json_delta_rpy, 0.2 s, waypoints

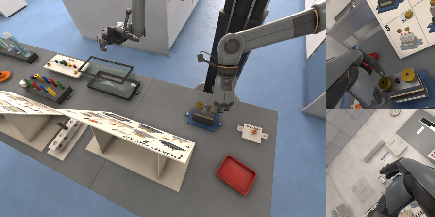R 472 -253 1078, 29 94 16, 84 -34 42, 96, tips 17 -13 122, 29 106 123, 6 107 125, -18 107 121. L 430 130 890, -1 1 -100, -87 -49 0, 21, tips 14 -20 123, 26 -72 125, 6 -44 70, -13 -40 62. Base. Camera 783 195 1420, -39 -37 -85, -58 81 -8

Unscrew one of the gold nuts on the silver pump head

{"right": {"position": {"x": 1.6, "y": -1.1, "z": -1.1}, "rotation": {"roll": 0.0, "pitch": 0.1, "yaw": 0.0}}, "left": {"position": {"x": 2.8, "y": -0.8, "z": 0.9}, "rotation": {"roll": -0.7, "pitch": 0.0, "yaw": -28.5}, "grip": 0.11, "thumb": {"thumb_x": 3.0, "thumb_y": -7.0, "thumb_z": 0.0}, "index": {"index_x": 0.0, "index_y": 5.0, "index_z": 0.0}, "middle": {"middle_x": 0.0, "middle_y": -0.1, "middle_z": 5.0}, "ring": {"ring_x": 0.0, "ring_y": -0.1, "ring_z": 4.0}}, "base": {"forward": 0.1, "left": 0.0, "turn_left": 0.0}}
